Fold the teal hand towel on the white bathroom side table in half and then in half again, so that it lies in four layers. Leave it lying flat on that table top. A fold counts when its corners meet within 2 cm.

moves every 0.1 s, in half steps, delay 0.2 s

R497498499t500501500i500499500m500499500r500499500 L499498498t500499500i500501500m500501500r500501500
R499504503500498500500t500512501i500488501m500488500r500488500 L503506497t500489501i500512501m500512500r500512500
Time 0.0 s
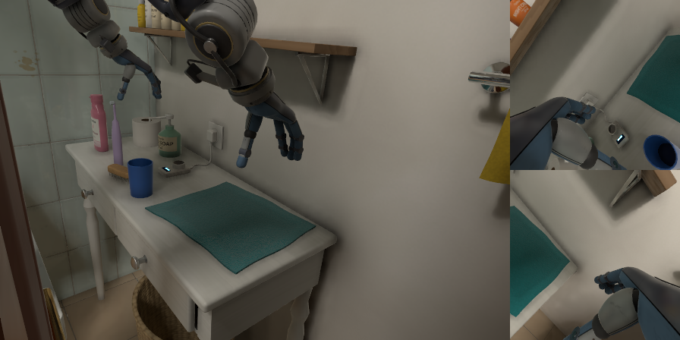C523 R510548375500600500576500564081t513490603i518589604m503590605r489590602e427458337 L431545465500600500423500436080t513510603i518411604m503411605r489410602e373457391

R502516510502496499500t500511501i500486501 L513518495i500514501
R507536523504490500500t500513501i500488501m500488500r500489500 L529538493499498503500t500487501i500512500m500512500r500512500
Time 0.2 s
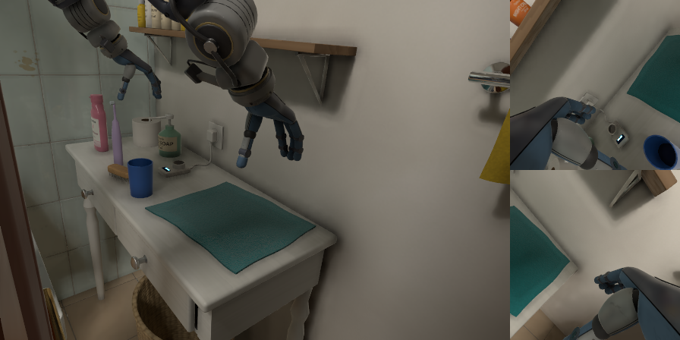C523 R510549376500600500576500565080t513493604i518585605m503587605r489587602e427458337 L431545465500600500423500436080t513507604i518415605m503414605r489413602e373457391

R512556536506486500500t500505500i500496500m500495500 L545558489500498504500t500495500i500504500m500505500r500505500
R516570547509482501500t500504500i500498500m500495500r500495500 L557574487500498504500m500501500r500505500
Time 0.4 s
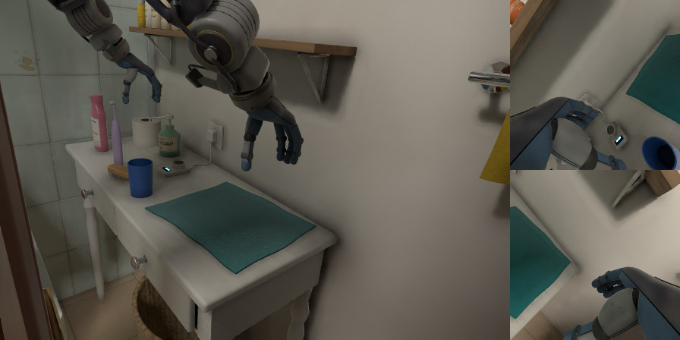C523 R511552378500600501574499567063t513501605i518575606m503578605r489578602e431459338 L434549464499600499424499435063t513499605i518425605m503422605r489422602e375457394

R516578552509480501500t500511500i500494500r500497500 L563582486500498504500t500489500i500507500m500503500
R517578551506482500500t500501500i500501500m500499500 L563584486t500499500i500501500m500501500r500502500
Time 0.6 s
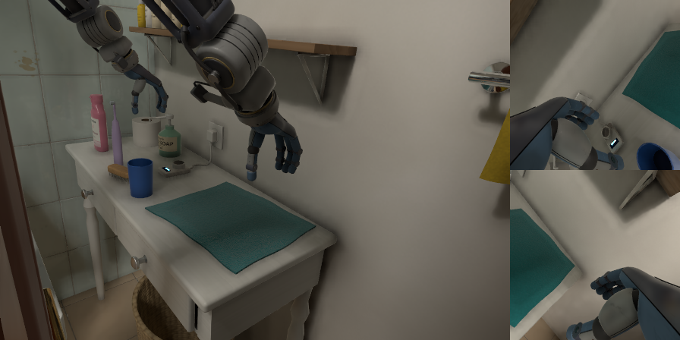C523 R513560383499600504570498572058t513504605i518574606m503575605r490575602e439461340 L440557463497600499424497435059t513497605i518425605m503424605r490425602e380459399

R517574549504486499500t501514499i500493500m500496500 L561580485501498502500t500487500i500507500m500505500
R513570546t500496500i500502500m500499500 L555576487502498499500t500503500i500497500m500501500
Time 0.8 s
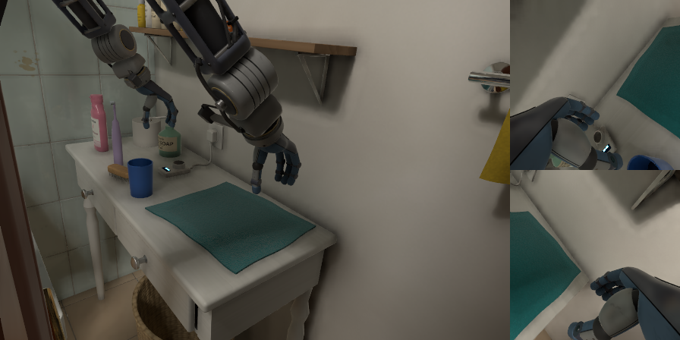C523 R515569389498600506565496576050t513509605i518571606m503573605r490574602e449465342 L447566462496600499425496434051t513491605i518429605m503426605r490426602e388461406

R512566543499498498500 L551572487502498495500i500498500
R511564541495500498500m500502500 L545570489502496493500
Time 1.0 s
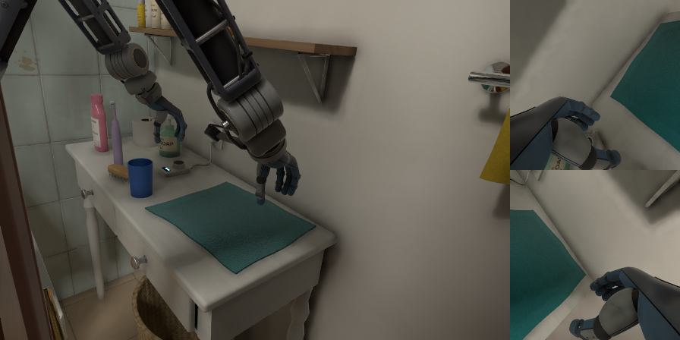C523 R517576394498600507562495578045t513513605i518569606m503572605r490574602e457469344 L453575460495600499425496434046t513488605i518431606m503428605r490427602e395465411

R512564543495500498500m500501500 L547568488
R511562541495502498500 L547566488502498495500
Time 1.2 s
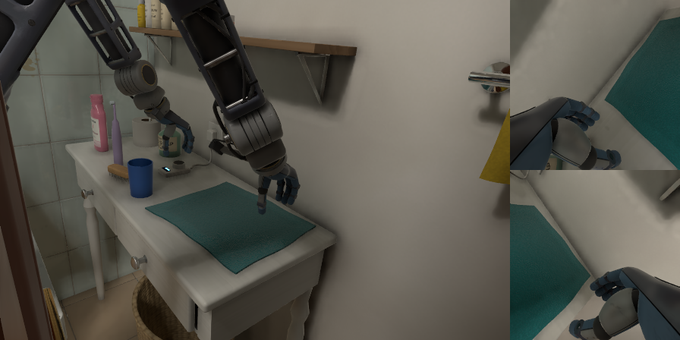C523 R518583398499600505562496578053t513507605i518573606m503572605r490574602e463473348 L458583459498600500426498433053t513493605i518428605m503427605r490427602e400469418

R512556536496502495500 L543562490502498495500
R509544529 L531550492502498495500
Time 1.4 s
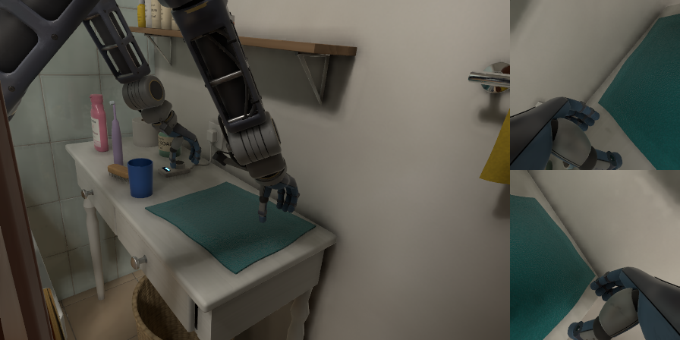C523 R519591403499600503563498578055t512506605i518573606m503573605r490574602e466478355 L464590458499600500426499432054t513494605i518427605m503427605r490427602e406474423

R505530519497500499500 L523532493
R502516510 L511516496
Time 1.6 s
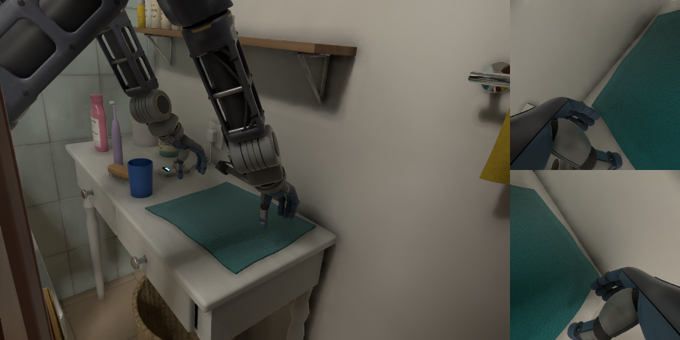C523 R521596406501600502563498578055t512506605i518573606m503573605r490574602e468481362 L468596457501600501427501432054t513494605i518427605m503427605r490427602e410478426

R501504502499502498500
L499500498
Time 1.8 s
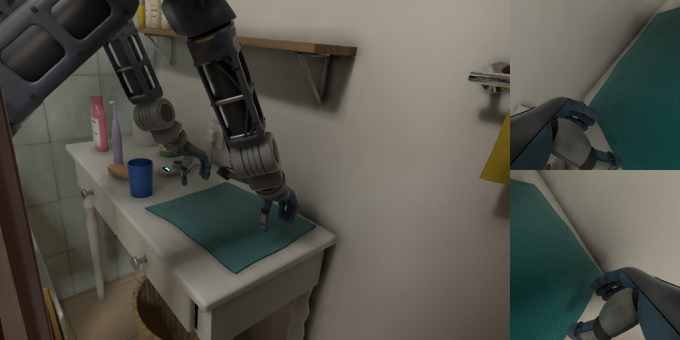C523 R521598407501600501563498578055t512506605i518573606m503573605r490574602e468483364 L469598457501600501427502432054t513494605i518427605m503427605r490427602e412480427

R498498501
hold
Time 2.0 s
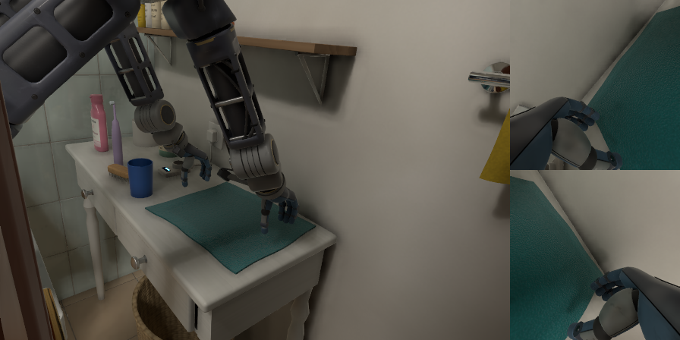C523 R521598408502600501563498577055t512506605i518573606m503573605r490574602e468483365 L469598457501600501427502432054t513494605i518427605m503427605r490427602e412480428

hold
hold
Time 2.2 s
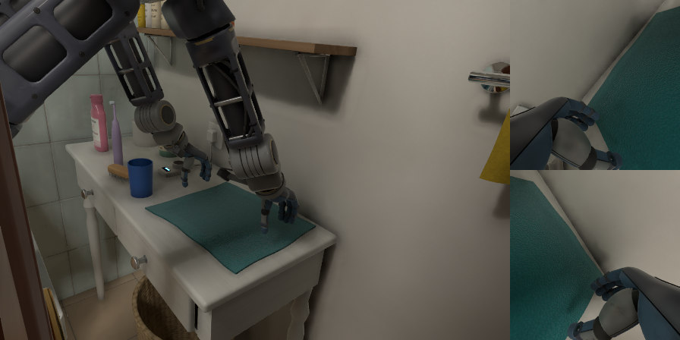C523 R521598408502600501563498577055t512506605i518573606m503573605r490574602e468483365 L469598457501600501427502432054t513494605i518427605m503427605r490427602e412480428

R499496498
R497494497 L497496499
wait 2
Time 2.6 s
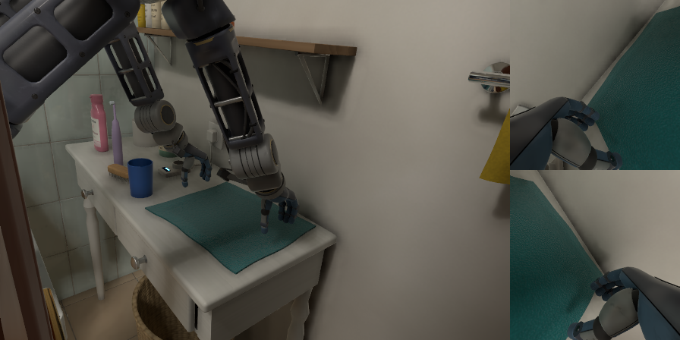C523 R521598408502600501563498577055t512506605i518573606m503573605r490574602e468483365 L469598457501600501427502432054t513494605i518427605m503427605r490427602e412480428

hold
R500510500 L497508499
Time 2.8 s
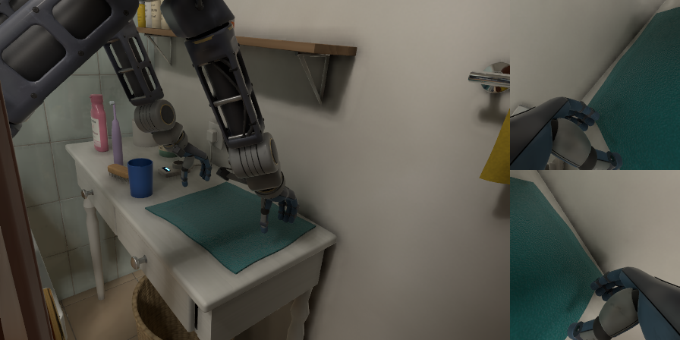C523 R521598407502600501563498577055t512506605i518573606m503573605r490574602e468483365 L469598457501600501427502432054t513494605i518427605m503427605r490427602e412480427

R500522500 L497520499
R497534499 L498534501
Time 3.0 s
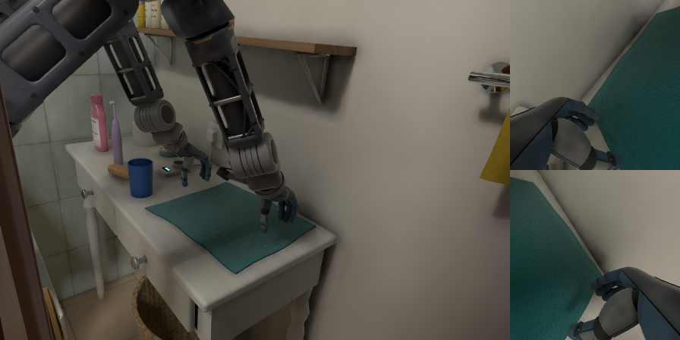C523 R521599407502600501563498577055t512506605i518573606m503573605r490574602e468483365 L469599457501600501427502432054t513494605i518427605m503427605r490427602e412481428

R497542499 L500542500e510536537
R497542499e511532534 L500542500e510536537
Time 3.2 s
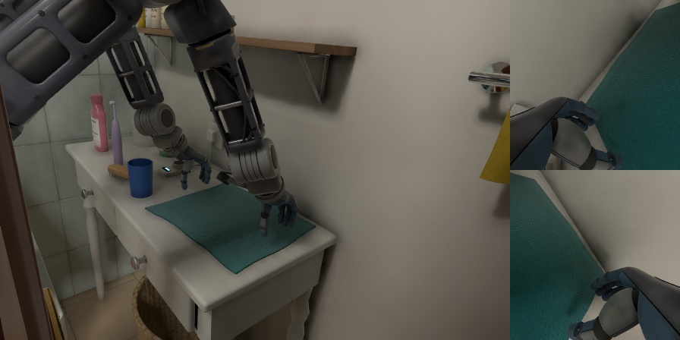C523 R521602408502600501563498577055t512506605i518573606m503573605r490574602e469486368 L469602457501600501427502432054t513494605i518427605m503427605r490427602e413483430

R497534499e508528531 L498534501e511530528
R498522501 L497524499e511522517
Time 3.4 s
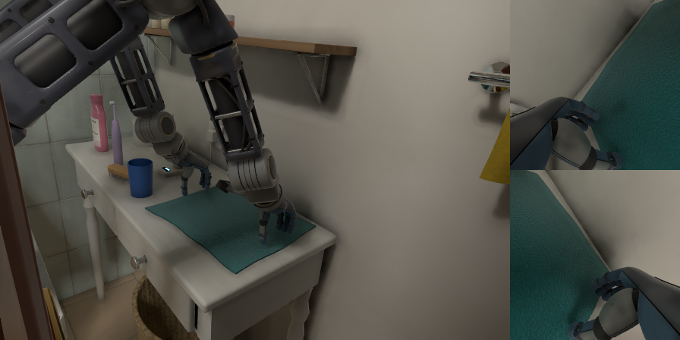C523 R521607407501600501563498577055t512506605i518573606m503573605r490574602e470489371 L469607457501600501427502432054t513494605i518427605m503427605r490427602e414487434

R500516500 L497516499e506516510
Rt500501500i500501500r500496500 Le504508505
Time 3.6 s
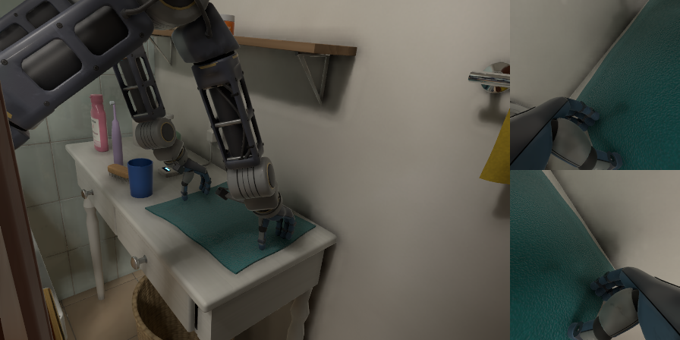C523 R521609408501600501563498577055t512506605i518573606m503573605r490574602e470490373 L469609457501600501427502432054t513494605i518427605m503427605r490427602e415488436

Rt500508500i500498500m500498500r500494500 Li500499500
Rt501513500i500495500m500497500
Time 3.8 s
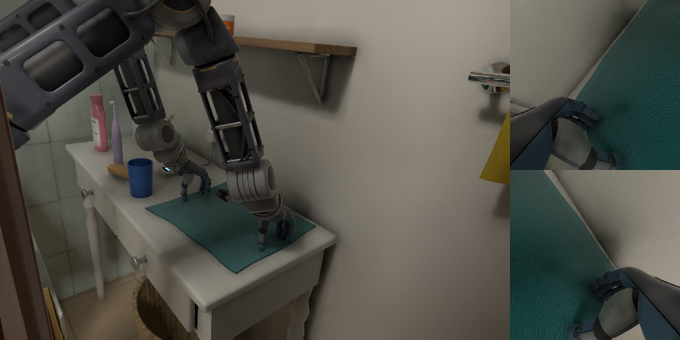C523 R521610408502600501563498577055t512504605i518573606m503572605r490573602e471492374 L469610457501600501427502431054t513495605i518428605m503427605r490427602e416489436

Rt501515500i500494500
Rt501513500m500497500r500498500
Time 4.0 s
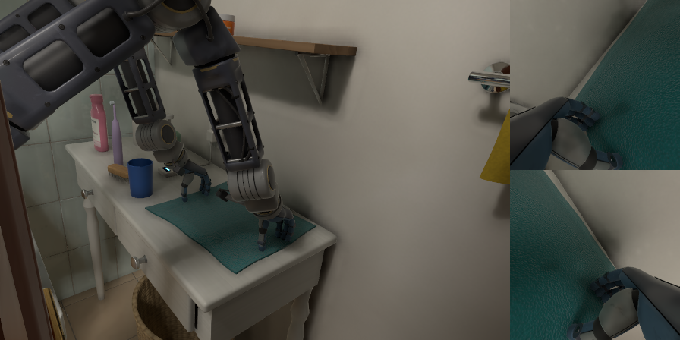C523 R521610408501600501563498577055t512504605i518572606m503572605r490569602e471492374 L469610457501600501427502431054t513495605i518428605m503427605r490427602e416489436

Rt501508500m500497500r500497500
Rm500497500r500496500 Li500498500
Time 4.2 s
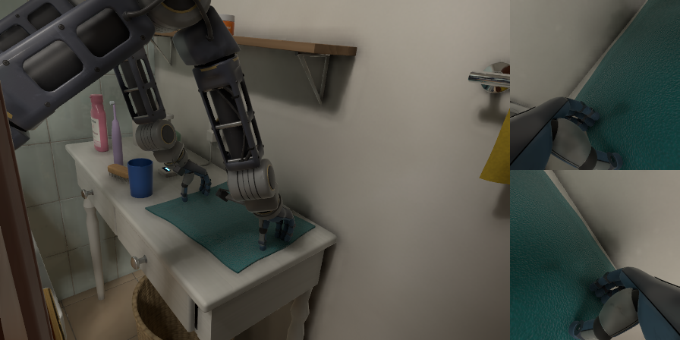C523 R521610408501600501563498577047t512510605i518569606m503570605r490568602e471491374 L469610457501600501427502431055t513495605i518428605m503427605r490427602e416490436

Rt501507499i500497499m500496500 Lt500495500i500504500m500505500r500505500
R497504497t501518497i500492498m500494499r500497500 L497504497
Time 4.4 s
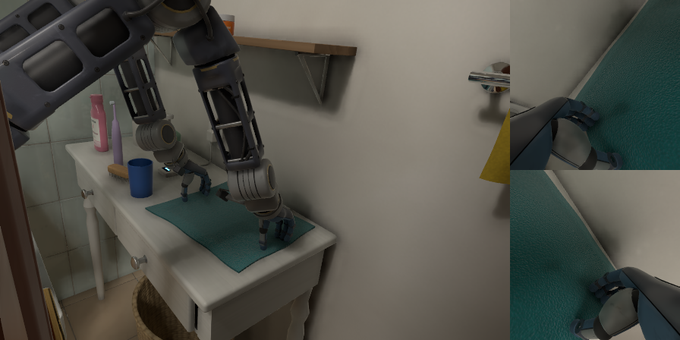C523 R521610408501600501563498577045t512510605i518568606m503568605r490566602e471491374 L469610457501600501427502431055t513495605i518428605m503427605r490427602e416490436

R497502497t502529493i499485497m500491498 L497500497i500504500r500505500
R497500499t503531491i499484497m500489498r500496500 Li500505500m500505500r500505500
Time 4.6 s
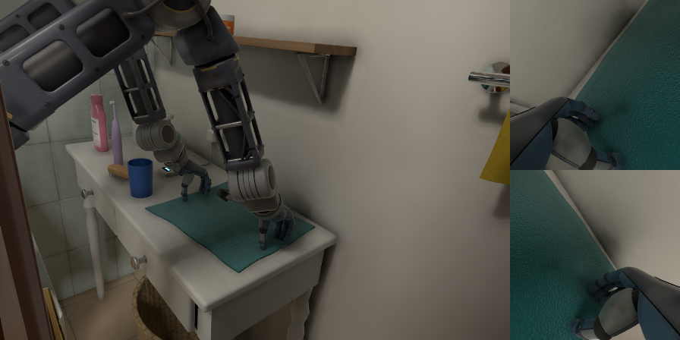C523 R521610408501600501563498577039t512514604i518565605m503566605r490564602e471491374 L469610457501600501427501431052t512495604i518430605m503430605r490430602e416489436

Rt502524492i500485497m500489499r500494500 Lt500495500i500505500m500505500r500505500
R497500499i500489497m500490499r500492500 Lt500495500i500505500m500505500r500505500
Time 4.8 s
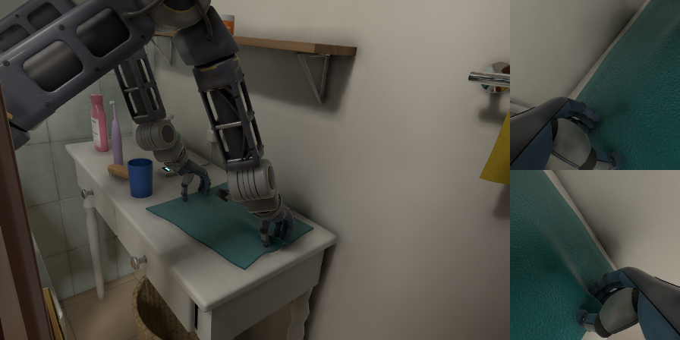C523 R521610408501600501563498577011t514534600i517555603m503560603r490562602e471492374 L469610457501600501427502432048t512493604i518432605m503432605r490432602e416489436

Rt501511496i500489497m500492499r500492500 L499502498t501500500i500505500m500505500r500505500
Rt501512495i500487497m500493499r500494500 Lt500501500i500505500m500505500r500505500
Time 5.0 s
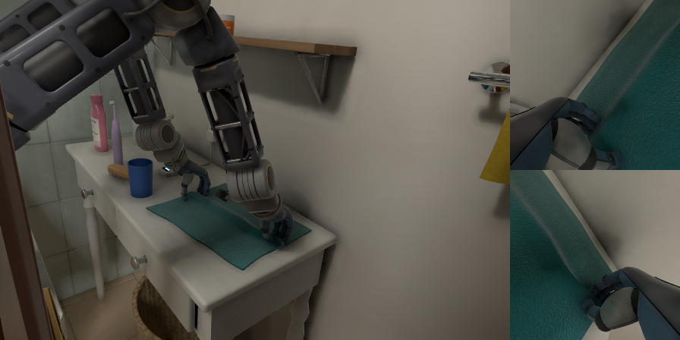C523 R521610408502600501563498577003t514538599i517553603m503554603r490558602e471492374 L469610457501600501427502432044t512492604i518435606m504435605r490436602e416489436

Rm500493498r500495500 Li500506500m500505500r500505500
Rt501514494i499486496m500492498r500496500 Li500506500m500505500r500505500
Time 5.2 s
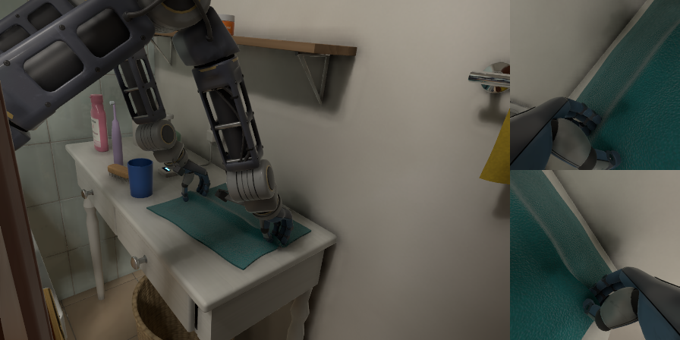C523 R521610408502600502563498578002t515538599i518553604m503553604r490553602e471492374 L469610457501600501427502432042t512492604i518437606m504437605r490439602e416489436

Rt501515493i499485495m500491497r500496500 Li500506500m500505500r500505500
R497502499 Li500506500m500505500r500505500
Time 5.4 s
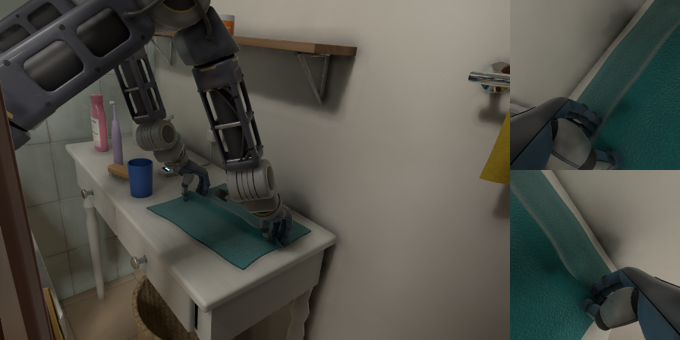C523 R521610408502600502563498578002t515538600i518553604m503552604r490551602e471491374 L470610457501600501427502432039t512493604i518441606m504440605r490442602e416489436

Rt501516492i500484494m501491497r500497500 L497502497i500506500m500505500r500505500
R497502497m501491497 Li500507499m500505500r500505500
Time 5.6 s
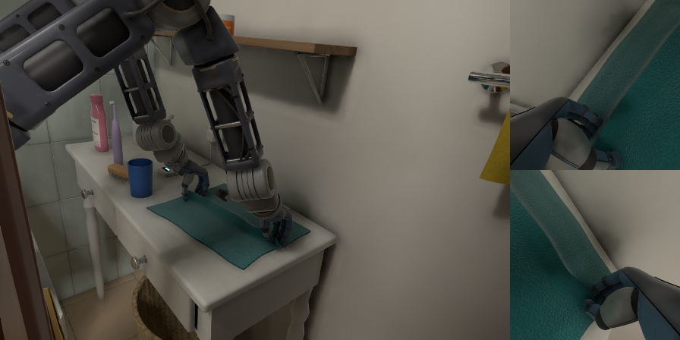C523 R521610408502600502563498578002t515538600i517553605m503552605r490549603e471491374 L470610457501600501427502432037t512493604i518443606m504442605r490444602e416489436

Ri499484494 L499502496i500507499m500505500r500505500
Rt501517491m501491496 Li500506500m500505500r500505500
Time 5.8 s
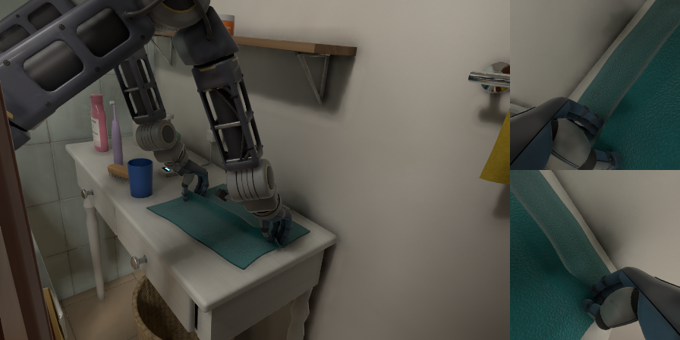C523 R520610408502600502563498578001t515538600i518552605m503551605r490548603e470491374 L470610457501600501427502432033t512493604i518447606m504446605r490448602e416489436

Ri499483494 Li500505500m500504500r500505500
Rm500491496 Li500505500m500504500r500505500
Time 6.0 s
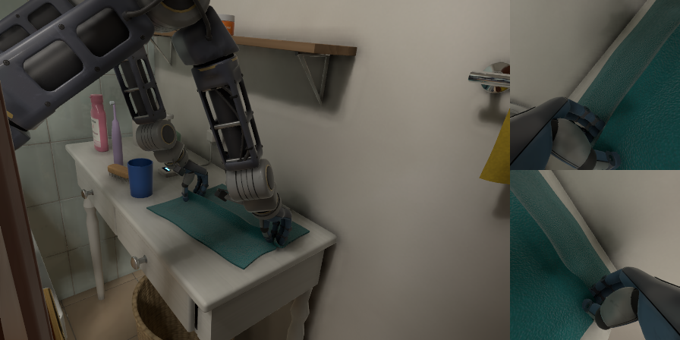C523 R520610408502600502563497578001t515538600i517552605m503551605r490547603e470491374 L470610457501600501427502431031t511493604i518450605m504448605r490450602e416489436

R497502499r500499499 Li500506499m500505500r500506500
Rt501518491m500490496 L498502494i500506499r500506500
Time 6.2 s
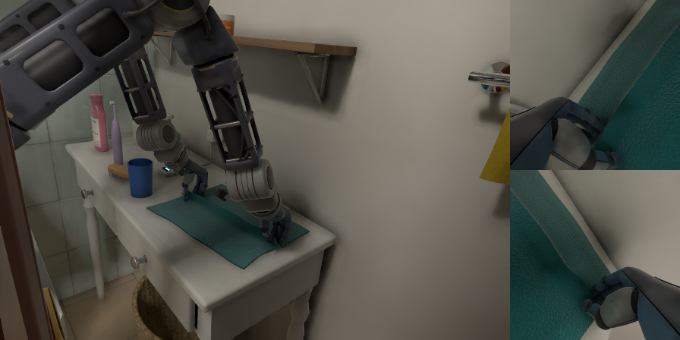C523 R520610408502600502563497578001t515538601i518552605m504551605r490547603e470491374 L470610457501600501427502431028t511493604i518453606m504451605r490454602e416489436

Ri499483493r500499500e497504510 Li500506499m500505500r500506500
Ri499482493r500499500 Lm500504500
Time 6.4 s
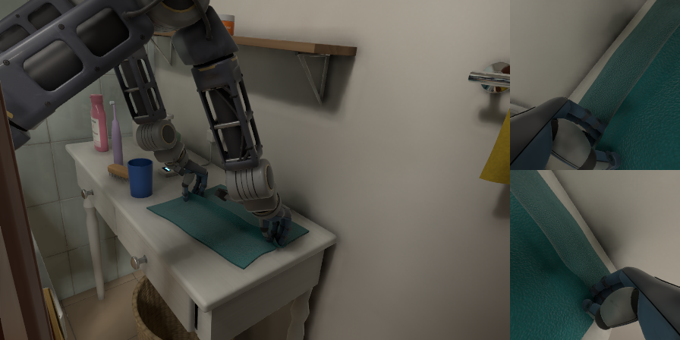C523 R520610408502600502563497578001t515537601i518552605m503550605r490547602e470491374 L470610457501600501427502431025t511493604i518456605m504454605r490457603e416489436

Rt501519490e494506513 Li500504499m500504500
R497502497r500499500 Lm500504500
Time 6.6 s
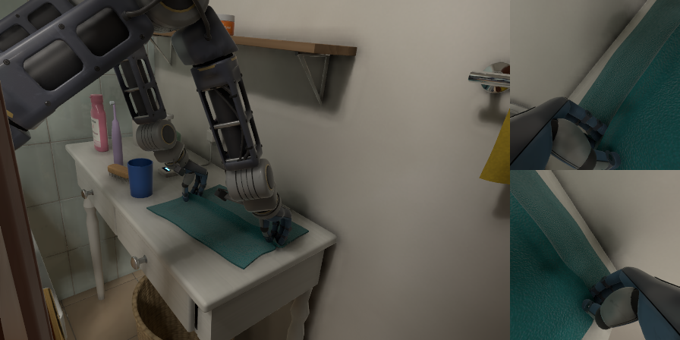C523 R520610408502600502563498577001t515538601i517552605m503550605r490546602e470491375 L470610457501600501427502431021t511493604i518459605m504457605r489461603e416489436

Rm501490496r500499500 Lt501491500i499500500m500499500
Lt502478498i499506498m500502499
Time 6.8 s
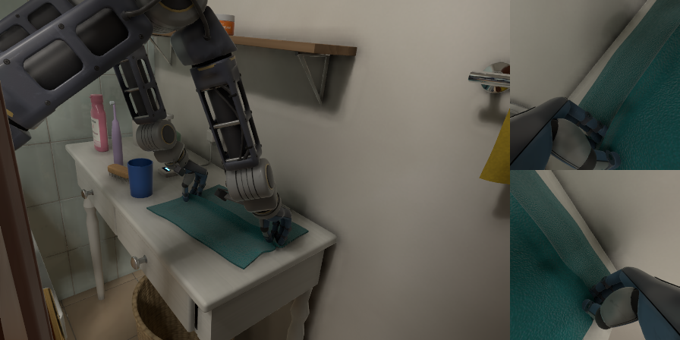C523 R520610408502600502563498578001t514537601i517552605m503550605r490546602e469492377 L470610457501600501427502431019t511492604i518461604m504460605r490461603e416489436

Rt502519490 L499502496t503467493i498513494m500506497
R497502499r500499500 Lt504464488i497517490m501509496
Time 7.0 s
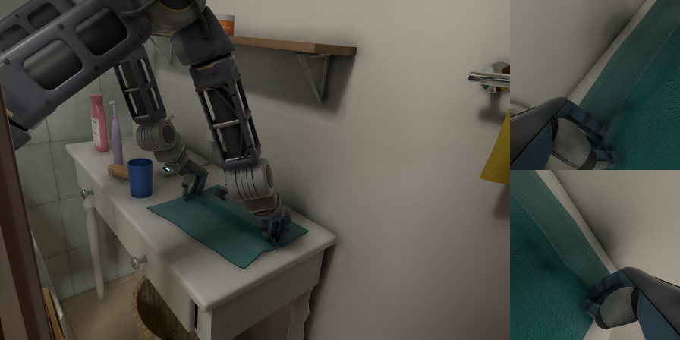C523 R520610408502600502563497577001t515537601i517552605m503550605r490545602e469492377 L470610457501600501427502431013t512486604i518462604m504460604r490461603e416489436

Lt504469488i497516491m501510496
hold
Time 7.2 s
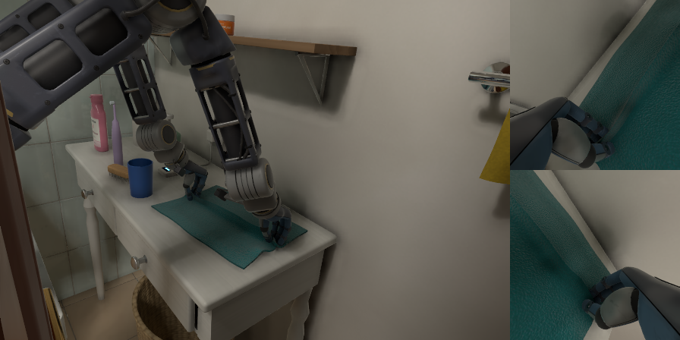C523 R520610408502600502563498578001t515537601i517552605m503550605r490545602e469492377 L470610457501600501427502431003t512478604i517463604m503462604r490461603e416489436

L499500496t504470488
R497494499 L499494496t504470488
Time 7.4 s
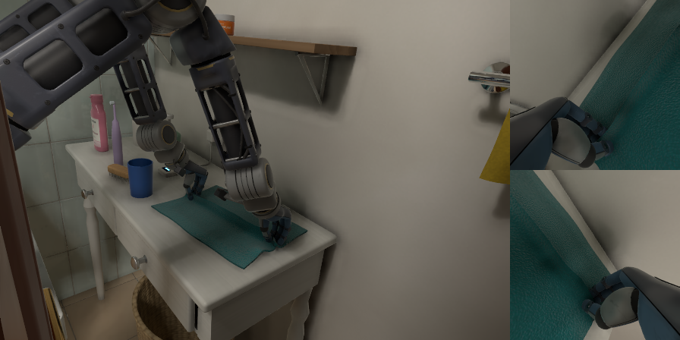C523 R520610408502600502563498577001t515537601i517552605m503550605r489545602e469492377 L470610457501600501427502431002t512477604i518463604m503462605r490461603e416489436

R496486500 L499484496t504469488
R496474500 L499472496
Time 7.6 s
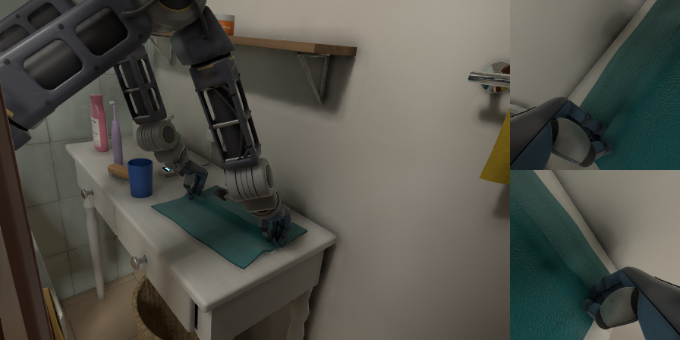C523 R520609408502600501563498577001t515537601i517552605m503550605r489545602e469491376 L470610456501600501427502431002t512477604i518462604m503462605r489461603e416489435

R497464499t502520490 L499464496t504469487
R497458499 L501458497
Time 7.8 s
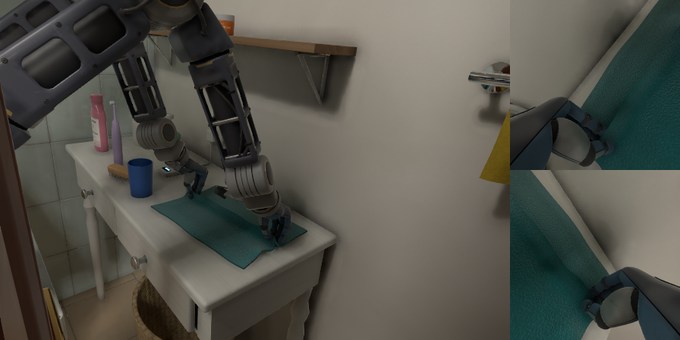C523 R520607409502600501563498577001t515537601i517552605m503550605r490545602e468490375 L470607456501600501427502432002t512477604i518462604m503462605r489461603e415487434

R498460501i500481493 L499460498
R500472500m501489495r500499500 L499474498
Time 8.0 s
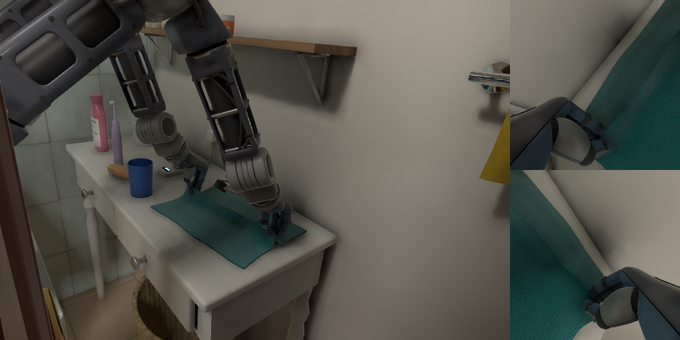C523 R520603409502600501563498577001t515537601i517552605m503550606r490545602e466486373 L470603456501600501427502432002t512477604i518462604m503462606r489461603e414484431

Rt502520489 L499490498
R497498499t501521489i499481492m500489495
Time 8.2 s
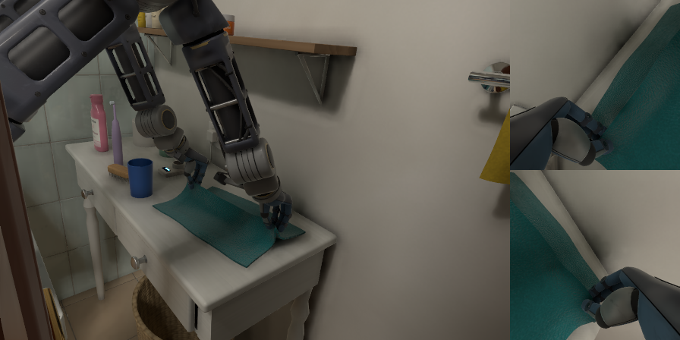C523 R520600409502600501563498577001t515537602i518552606m504550606r490544602e465484371 L470600456501600501427502431002t512477604i518462604m503462606r489461603e413482429

Rt501521489r500499500
R497498497 L497496499
